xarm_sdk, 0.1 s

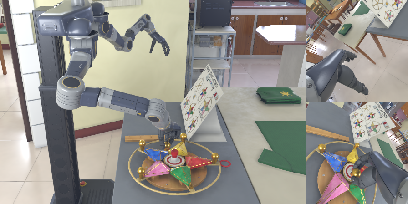R 424 -393 922, -1 1 -100, 53 85 1, 22, tips 15 28 124, 24 62 125, 6 66 125, -10 43 55, -22 42 51. L 420 630 1000, -1 0 -100, -90 43 0, 96, tips 15 12 123, 21 -106 124, 4 -106 125, -13 -107 122, -28 -104 102. Base. Camera 352 -1539 1650, 1 90 -43, 100 -1 1
right.set_servo_cartesian([423.6, -392.5, 922.2, 179.6, -0.6, 148.2])
right.set_gripper_position(191)
right.move_thumb(15.2, 27.7, 123.6)
right.move_index(24.0, 62.5, 124.6)
right.move_middle(6.2, 66.1, 125.2)
right.move_ring(-9.9, 43.4, 55.5)
right.move_little(-21.9, 41.8, 50.9)
left.set_servo_cartesian([419.9, 630.3, 1000.3, 179.8, -0.2, -115.6])
left.set_gripper_position(850)
left.move_thumb(15.1, 12.0, 123.1)
left.move_index(21.1, -105.7, 124.2)
left.move_middle(4.0, -106.2, 125.3)
left.move_ring(-12.5, -106.9, 121.5)
left.move_little(-28.1, -104.4, 102.2)
base.move(0.0, 0.0, 0.0)

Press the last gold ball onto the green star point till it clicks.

right.set_servo_cartesian([457.2, -442.4, 921.1, 180.1, 0.0, 135.7])
right.set_gripper_position(55)
right.move_thumb(17.7, 54.8, 114.1)
right.move_index(22.0, 51.5, 121.1)
right.move_middle(5.2, 50.1, 118.7)
right.move_ring(-10.1, 43.3, 55.5)
right.move_little(-21.3, 41.2, 51.1)
left.set_servo_cartesian([419.8, 630.3, 999.6, 179.8, -0.3, -115.6])
